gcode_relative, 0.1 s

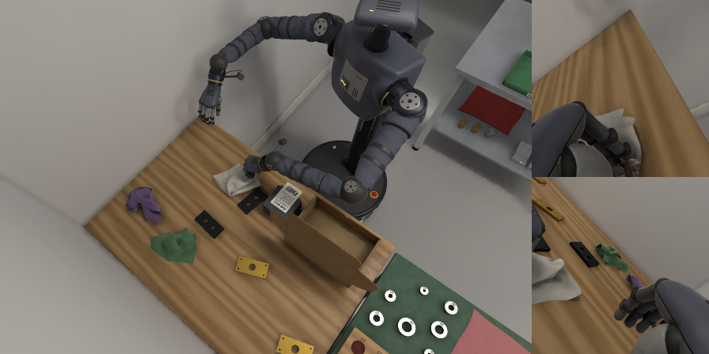R 586 -281 166, 22 19 -96, 72 63 29, 50, tips 15 14 125, 21 79 125, 4 79 125, -12 80 121, -27 82 109. L 541 -32 39, 0 0 -100, -50 87 0, 0, tips 16 -38 125, 24 -51 126, 5 -51 126, -13 -47 122, -28 -49 110. Base. Camera 817 621 1386, -20 -40 -89, -85 52 -5

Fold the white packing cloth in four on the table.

T1 G91 G1 X-1.2 Y0.4 Z2.4 A0.8 B-0.8 C0.4 S50.1
T2 G91 G1 X2.0 Y-0.2 Z13.4 A-0.2 B-0.3 C0.8 S0.3
